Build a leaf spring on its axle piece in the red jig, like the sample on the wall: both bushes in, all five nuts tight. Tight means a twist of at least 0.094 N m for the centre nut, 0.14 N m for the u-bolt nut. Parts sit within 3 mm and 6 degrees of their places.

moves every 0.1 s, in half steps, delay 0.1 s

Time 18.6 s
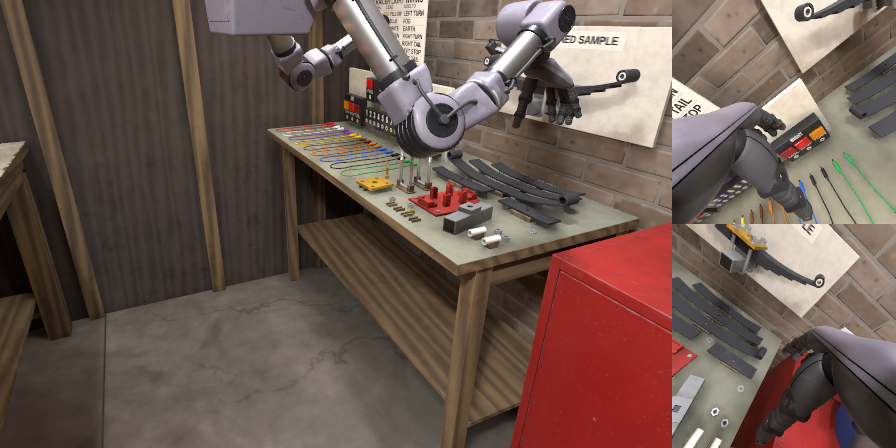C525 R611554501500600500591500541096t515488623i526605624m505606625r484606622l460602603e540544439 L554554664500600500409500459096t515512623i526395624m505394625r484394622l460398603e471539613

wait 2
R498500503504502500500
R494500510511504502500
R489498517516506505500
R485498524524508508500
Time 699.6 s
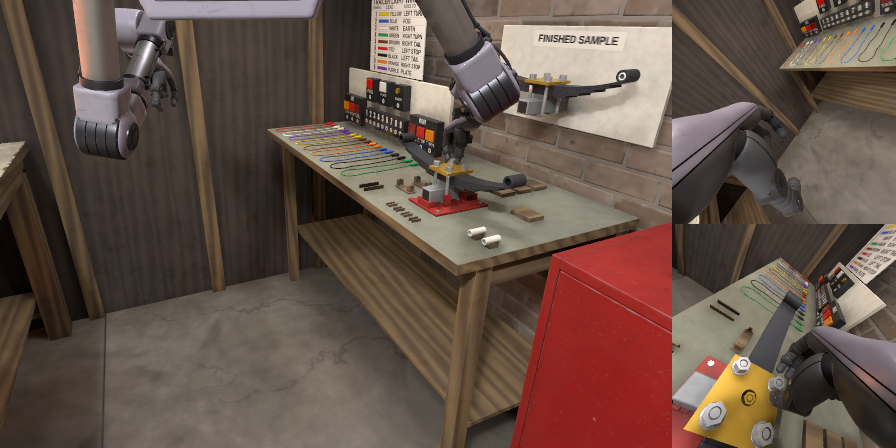C525 R586594569500600500466500594022t515528624i522566625m505564626r489540566l473538559e572533470 L389555555500600500500500400038t515490615i524418617m505457574r489460566l473462559e394551463

Rt499500500i500495500m500494500
Rt500499500i500495500m500494500
Ri500495500m500494500
Ri500495500m500494500
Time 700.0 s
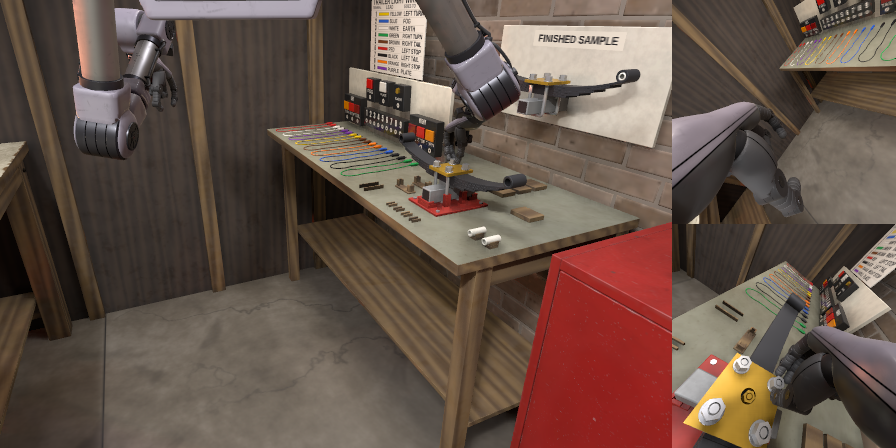C525 R586594569500600500465501594016t515528625i522560625m505558626r489540566l473538559e572533471 L389555554500600500500500400038t515490615i524418617m505457574r489460566l473462559e394551463

Ri500498500m500494500
R500500500t501508498i500496498m500497498
Rt502522493i499490496m500493495r500500497l500500498
Rt503533487i499484493m500488492
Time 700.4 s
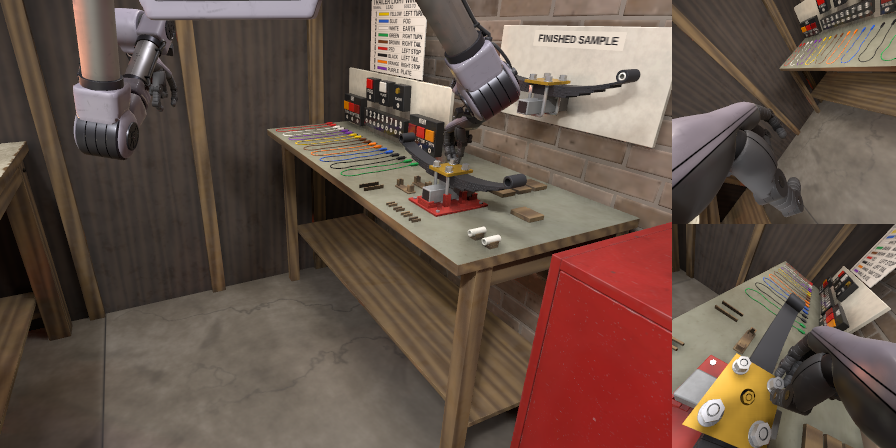C525 R586594569500600500465501594011t515529624i521558625m505552625r489540566l473538559e572533471 L389555554500600500500500400038t515490615i524418617m505457574r489460566l473462559e394551463

Rt504534485i499482492m500488492r500500497l500500497
Rt504533485i498480492m500489494r500500497
Rr500500497l500500498
Rm500490495r500500497l500500498
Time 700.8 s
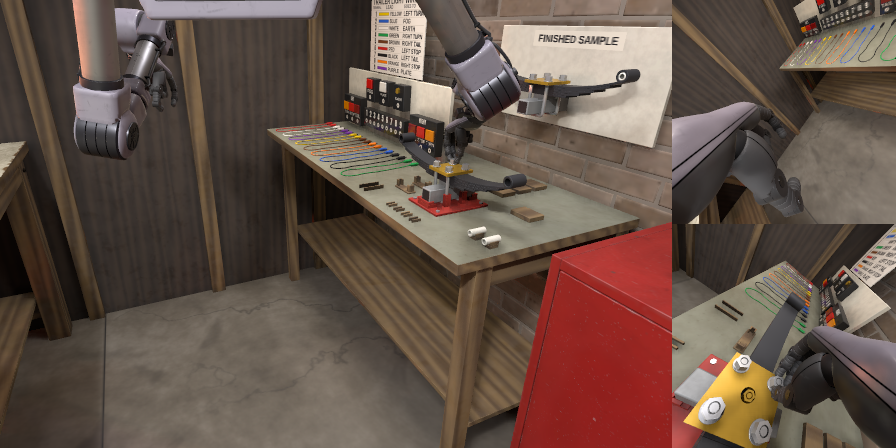C525 R586594568500600499465501594007t515532624i521558626m505549623r489540561l473538556e573533471 L389555554500600500500500400038t515490615i524418617m505457574r489460566l473462559e394551463

Ri498479491r500500497l500500498
hold
Rm500491495r500501497l500501498
R497500501500512500500
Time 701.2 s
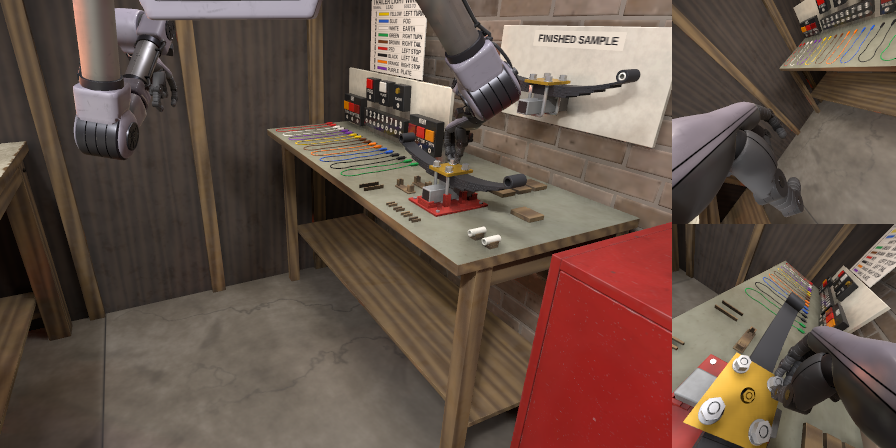C525 R586594568500600500465500594007t515532624i521558626m505549623r489540558l473538554e573533471 L389555554500600500500500400038t515490615i524418617m505457574r489460566l473462559e394551463

R497500501500524500500
R497500501500532500500r500501499l500501498
R497500501500532500500
R497500501500532500500
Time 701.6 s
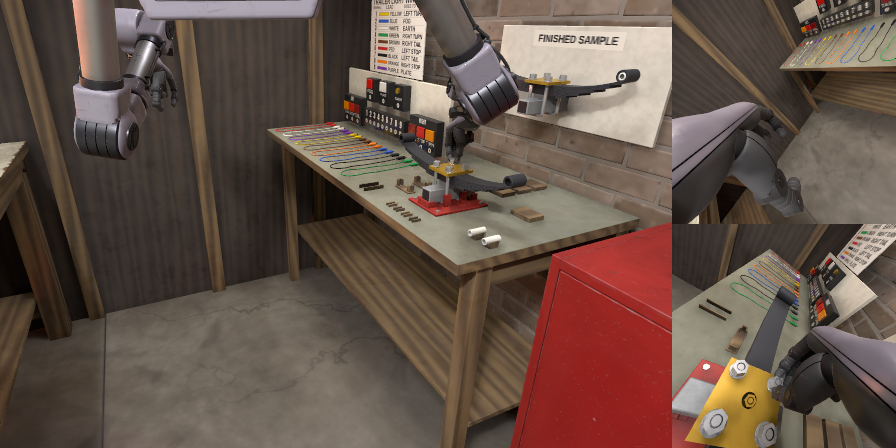C525 R586594568500600500484500599006t514532624i521557625m505550624r488542556l472539552e570536467 L389555554500600500500500400038t515490615i524418617m505457574r489460566l473462559e394551463

R497500501500532500500t506533485r500501499l500501499
R497500501500534500500
R498500499500534500500
R498500499499534502500
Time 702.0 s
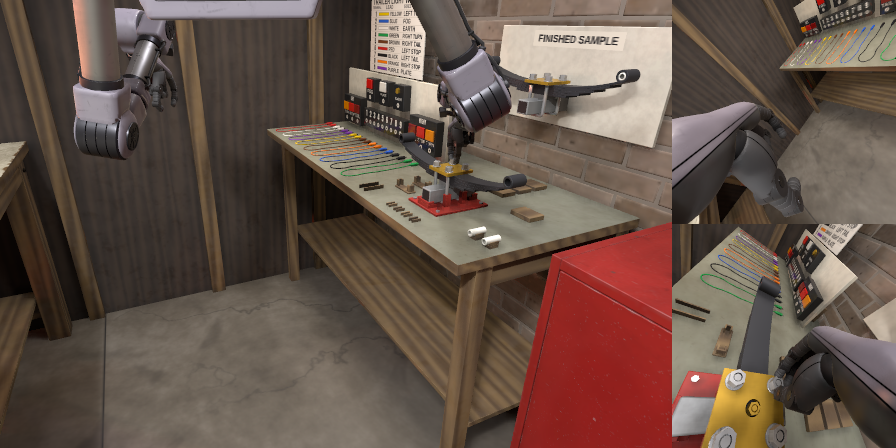C525 R586594568501600500507500600006t511533624i521556625m505551624r488543556l472540551e566538466 L389555554500600500500500400038t515490615i524418617m505457574r489460566l473462559e394551463

R498500499499534502500
R498500499500534500500t510532485m500488493
R497502498500534500500
R497500498500534500500
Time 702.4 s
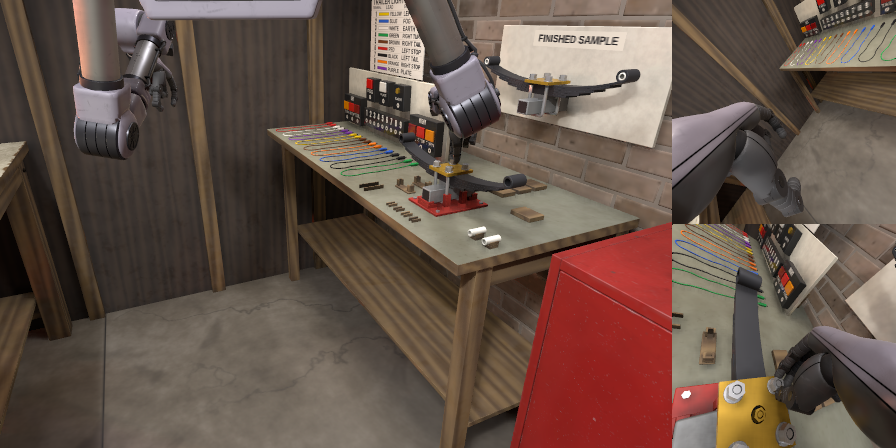C525 R586594568500600500530500595006t510533623i521556625m505552624r488543556l472540551e562541465 L389555555500600500500500400038t515490615i524418617m505457574r489460566l473462559e394551463

R497500498500532500500t513532485
R497500498500534500500m500490495
R497500501499532502500t513531486i498478490m500499500
R497500501499526502500
